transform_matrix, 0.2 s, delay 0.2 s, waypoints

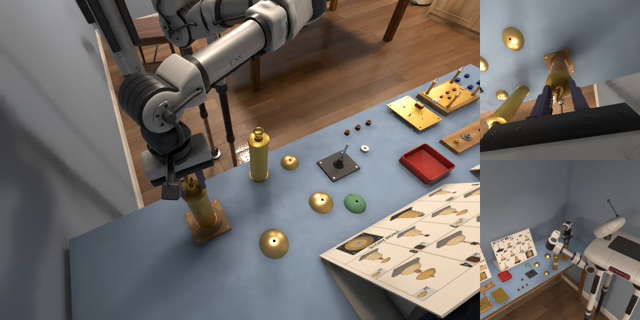R 642 -246 192, 0 0 -100, -27 -96 0, 35. Base. Camera 918 -294 618, -50 32 -81, 61 79 -7
matrix: 0.963 -0.268 -0.003 0.642 -0.268 -0.963 0.001 -0.246 -0.003 0.000 -1.000 0.192; gripper: 0.035
base: 0.000 0.000 0.000

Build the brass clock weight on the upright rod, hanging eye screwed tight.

matrix: 0.993 -0.114 -0.003 0.643 -0.114 -0.993 0.000 -0.247 -0.003 0.000 -1.000 0.192; gripper: 0.011
